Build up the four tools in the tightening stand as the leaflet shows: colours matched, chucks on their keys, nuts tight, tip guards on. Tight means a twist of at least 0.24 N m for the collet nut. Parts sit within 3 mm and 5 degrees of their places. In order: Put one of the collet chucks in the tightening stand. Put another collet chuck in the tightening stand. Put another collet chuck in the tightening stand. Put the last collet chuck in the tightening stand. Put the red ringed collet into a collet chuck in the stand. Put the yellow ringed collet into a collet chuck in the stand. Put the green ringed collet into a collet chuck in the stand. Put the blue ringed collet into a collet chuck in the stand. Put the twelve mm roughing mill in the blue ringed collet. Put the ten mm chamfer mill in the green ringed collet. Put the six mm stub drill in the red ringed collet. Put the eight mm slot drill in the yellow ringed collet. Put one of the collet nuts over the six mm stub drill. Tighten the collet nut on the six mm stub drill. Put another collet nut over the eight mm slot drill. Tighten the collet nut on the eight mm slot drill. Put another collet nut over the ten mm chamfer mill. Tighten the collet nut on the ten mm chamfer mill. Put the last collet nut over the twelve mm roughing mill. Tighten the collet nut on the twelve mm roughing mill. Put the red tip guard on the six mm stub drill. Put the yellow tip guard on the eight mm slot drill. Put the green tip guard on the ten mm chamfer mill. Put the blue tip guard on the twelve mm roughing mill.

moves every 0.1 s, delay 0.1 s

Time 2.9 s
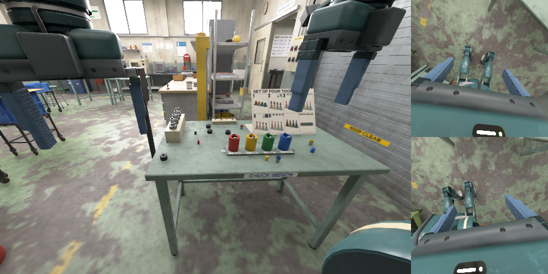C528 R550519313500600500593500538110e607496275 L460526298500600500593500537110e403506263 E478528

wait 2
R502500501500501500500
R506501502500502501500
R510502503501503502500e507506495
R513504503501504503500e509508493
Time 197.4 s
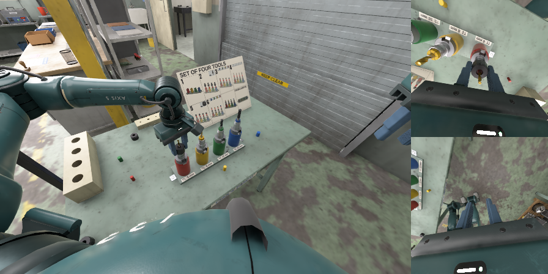C546 R598557303500600500595500469031e632526240 L478599329500600500409500458034e404538313 E512546

L500500500500557500500e500498500
L500500501500556500500
L500500500500556500500
L499501500500556500500
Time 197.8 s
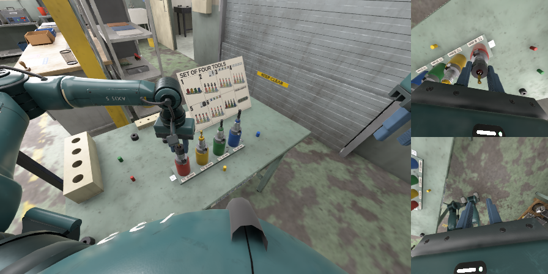C546 R598557303500600500595500469031e632526240 L478600329500600500404500529034e405538313 E512546

L499501500500556500500
L499501500500556500500e501497500
L499501500500557500500
L499501501500557500500
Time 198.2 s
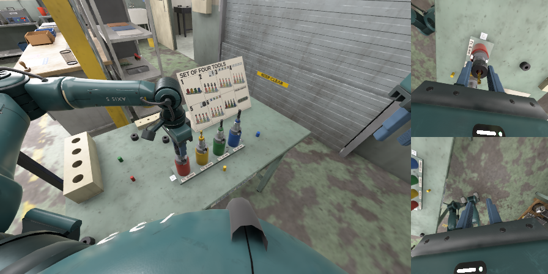C546 R598558303500600500595500469031e632526240 L478600329500600500467500594034e404537313 E512546

L498501501500556500500
L498501501500556500500
L498501501501556501500e500498500
L498500501501556501500e502497501
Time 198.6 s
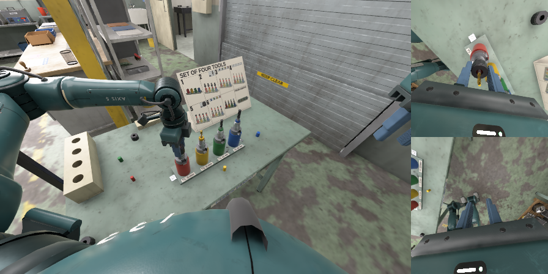C546 R598558303500600500595500469031e632526240 L477600329501600499538500593034e404538313 E512546

Re500502501 L499500501500556500500e501498500
L499500502500556500500e500499500
L499501501501556500500
L499501501501556500500
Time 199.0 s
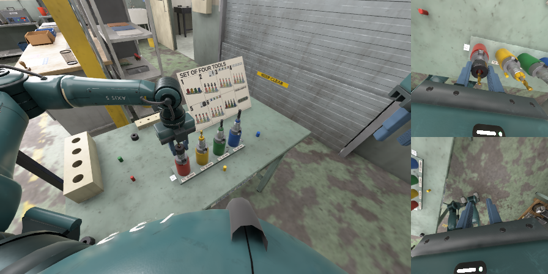C546 R598557303500600500595500469031e632526241 L477599329500600499594500535034e404537313 E512546

L499500502500557501500
L499500502500557501500e502497501
L499501502500555500500e500497500
L499501501501551500500e500498500
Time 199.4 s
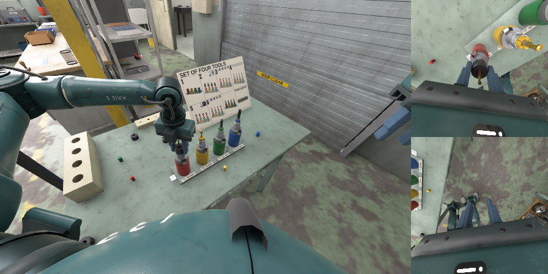C546 R598557303500600500595500469031e632526241 L477599330500600499589499454034e405537313 E512546

L499501501501544500515
L499501501500527500508
L500500501500510501500
hold
